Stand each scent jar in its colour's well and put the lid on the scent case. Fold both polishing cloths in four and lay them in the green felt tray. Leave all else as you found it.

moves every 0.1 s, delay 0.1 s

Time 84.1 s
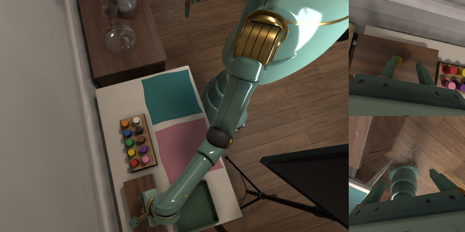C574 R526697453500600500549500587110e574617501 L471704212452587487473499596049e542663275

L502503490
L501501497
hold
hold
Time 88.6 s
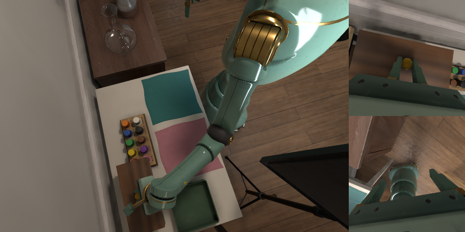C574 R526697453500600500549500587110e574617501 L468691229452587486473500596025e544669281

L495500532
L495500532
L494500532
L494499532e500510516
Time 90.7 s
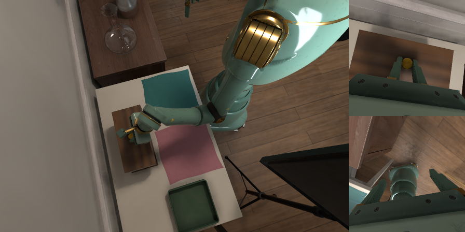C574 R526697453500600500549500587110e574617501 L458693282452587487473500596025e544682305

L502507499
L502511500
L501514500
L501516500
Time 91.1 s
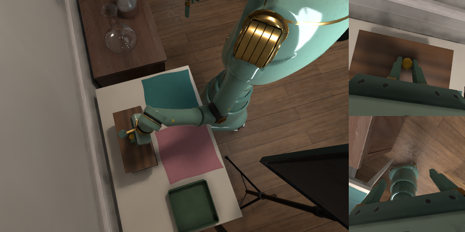C574 R526697453500600500549500587110e574617501 L459697282452587487473500596025e547683305

L501516500
L501511500
L501507500
hold
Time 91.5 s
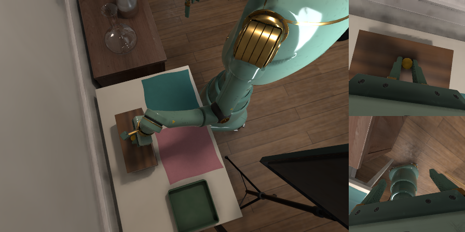C574 R526697453500600500549500587110e574617501 L459703282452587487473500596025e550683306

hold
hold
L500501501
L500503501
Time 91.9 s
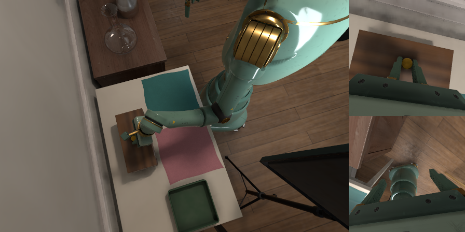C574 R526697453500600500549500587110e574617501 L459704282452587487473500596025e550683306

L500505500
L501505500
L501505500
L501505500
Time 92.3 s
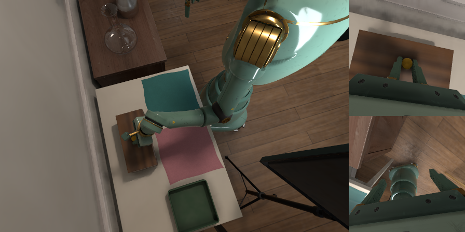C574 R526697453500600500549500587110e574617501 L459707282452587487473500596025e551683306

L501506500
L500505500
L500504500
hold
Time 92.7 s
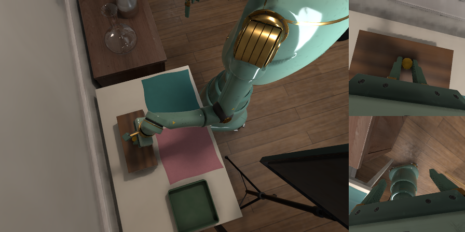C574 R526697453500600500549500587110e574617501 L459709282452587487473500596025e552683306

L501503500
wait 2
L501501500
L501500500500499499525
hold
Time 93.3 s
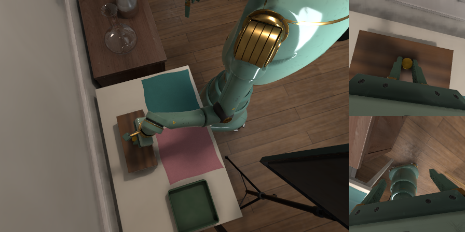C574 R526697453500600500549500587110e574617501 L459709282452586487473500596025e552683306

L500499500500500500500
L500499500
L500498500
L500489500
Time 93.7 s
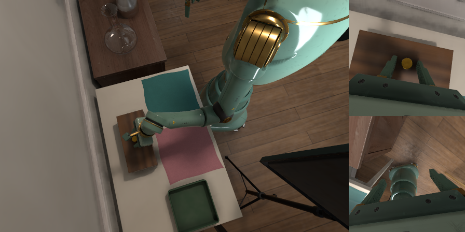C574 R526697453500600500549500587110e574617501 L459709282452587487473500596050e552683306

L501479500
L503477504499503499500
L506480508498506497500
L509489513496510496500
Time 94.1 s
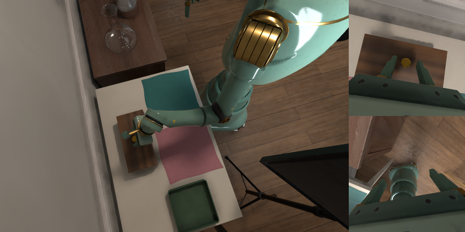C574 R526697453500600500549500587110e574617501 L459701283452587487476501597050e549683306

L511498517495513495500
L513503519495514494500
L513504519496514494500
L513504519496514494500
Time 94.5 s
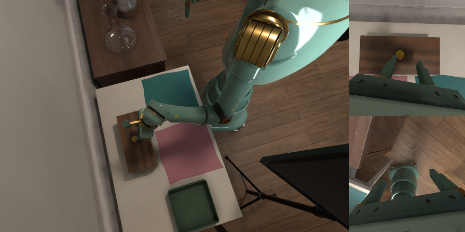C574 R526697453500600500549500587110e574617501 L464700291457589489495510599050e553683305

L512504519495514494500
L512503519495514494500
L513503519495514494500
L513503519495514494500
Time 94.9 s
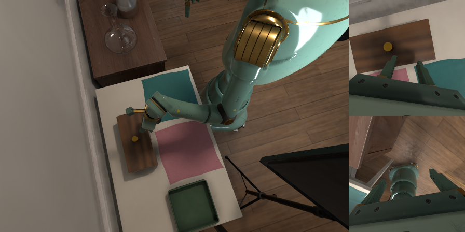C574 R526697453500600500549500587110e574617501 L470701299462592491517517597050e555683304

L513504519496514494500
L511503517496513495500
L509502515496511496500
L508502512497509496500
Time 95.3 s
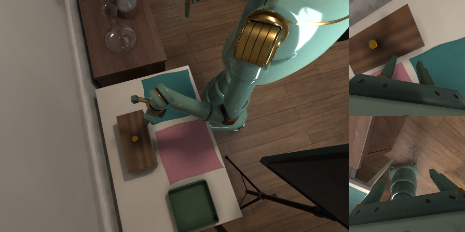C574 R526697453500600500549500587110e574617501 L475703307468594491538521590050e557683303

L506502508498506497500
L503501504499503499500
hold
hold
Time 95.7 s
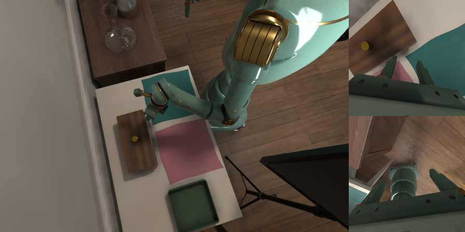C574 R526697453500600500549500587110e574617501 L477703310470595491546522586050e557683303

hold
hold
L499499502 B500500502
L498499504500501500500 B500500504
L498500505 B500500505
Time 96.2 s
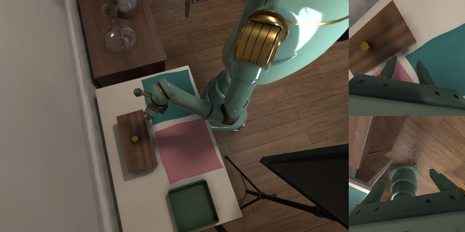C574 R526697452500600500548500587110e574617501 L477703310470595491545522586050e557683304

L497500506500502500500 B500501507
L496500508 B500501509
L495500509501502500500 B500501511
L496499511500503500500 B501501513
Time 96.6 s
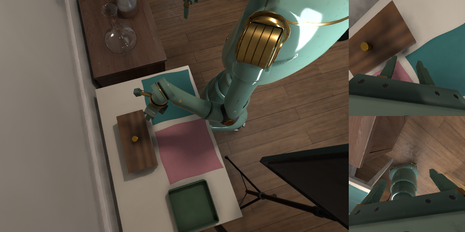C574 R523697450500600500546500589110e570617500 L477703310470595492545522586050e557683303

L495499513500503500500 B501501514
L493500514500503500500 B500501516
L493500515500504500500 B500501517
L493499516500504500500 B500501518
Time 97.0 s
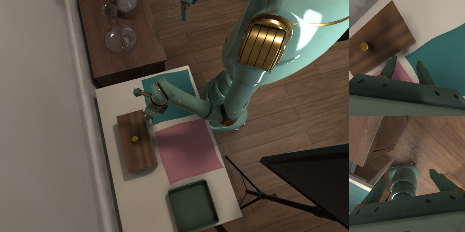C574 R520697446500600500542500591110e564617498 L477703310470595491546522586050e556684303

L492499517500504500500 B500501520
L492500518500504500500 B500501521
L492500519501504500500 B500501521
L491500520501504500500 B501501522
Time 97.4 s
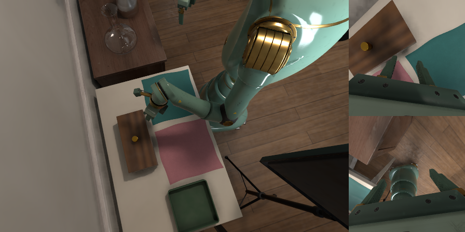C574 R515697441500600500536500593110e556617495 L477703310470595492546522586050e556684303

L491500521500505500500 B501502523
L490499521500505500500 B500502524
L491499520500505500500 B500501524
L492499521500505500500 B500501524
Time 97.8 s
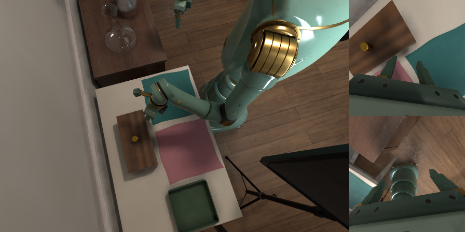C574 R510697434500600500529500596110e547617492 L477703310471595491546522586050e556684304

L491499522500505501500 B500502524
L490500521500505501500 B501502524
L490500520501505500500 B501502524
L491500521501504500500 B500501523
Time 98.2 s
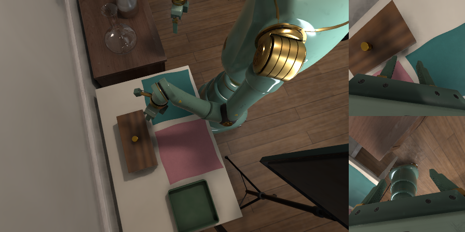C574 R506697427500600500522500598110e539617487 L477703310470595491546522586050e556684303

L492499521500504500500 B500501523
L492499520500505500500 B500501522
L491499518500505500500 B500502521
L492500517500504500500 B501502521
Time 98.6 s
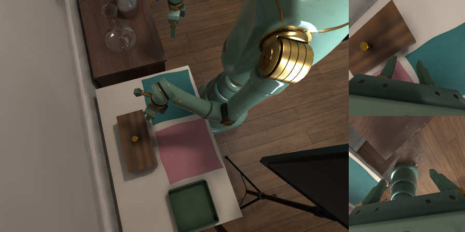C574 R502697421500600500516500599110e531617483 L477703310471595491546522586050e556684303

L493500517500503500500 B501501520
L493500516500503500500 B500501518
L493499515500504501500 B500501516
L494499513501503501500 B500501515
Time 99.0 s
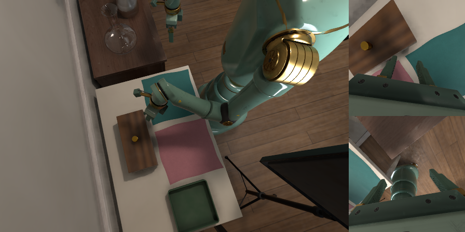C574 R500697415500600500510500599110e525617478 L477703310470595491546522586050e557683303

L495500511501503500500 B500501514
L496499510 B500501512
L496499510500502500500 B500500510
L497500508500502500500 B500500509
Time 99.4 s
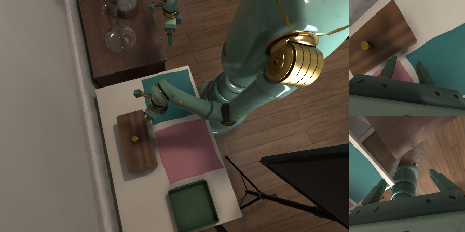C574 R498697411500600500506500600110e521617475 L477703310470595492545522586050e557683303

L498500506 B500501507
L498499504500501500500 B500501505
L499499502 B500500503
hold
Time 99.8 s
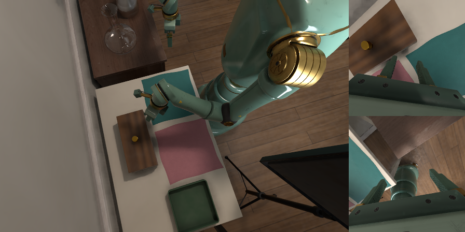C574 R498697409500600500505500600110e519617474 L477703309471595492545522586050e557683303

hold
hold
L500500500
hold
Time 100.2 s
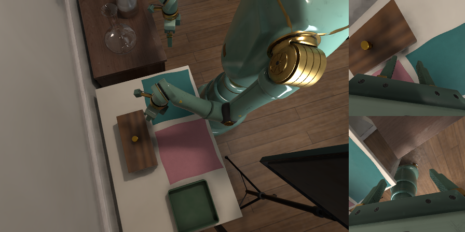C574 R498697409500600500505500600110e519617474 L477703309471595492545522586050e557683303

hold
hold
hold
R500502495500504500496 L504502501500502499500
R499504490500508500490 L507504502499505498500
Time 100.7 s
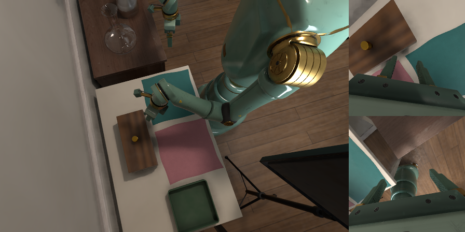C574 R498697409500600500505500600108e519617473 L477703310471595492546522586050e558683303

R498506485500512500500 L510506502499508497500
R497508482500516500493 L513507502499510496500
R497509480500517500500 L514509503499511496500
R498509480500517500494 L514509504499511496500
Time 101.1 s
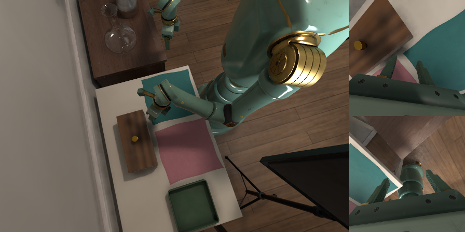C574 R497700402500600500526500597093e516622467 L482706311474596494557520579050e561684301

R497508480500517501500 L514508504499510495500
R497508481500516501493 L514508503499510495500
R498509481500516500500 L514508503499511496500
R497509480500517500494 L514509504499511496500
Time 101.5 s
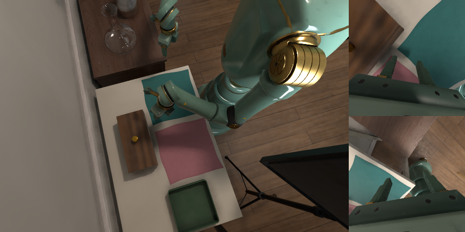C574 R495704394500600501549499587080e514627458 L488710312480598496571517569050e565684299

R497509480500517501500 L514508503499510496500
R497508481499516501494 L514508503499510495500
R498508480499516500500 L514509504499510495500
R497508480500517500493 L513509504499511496500
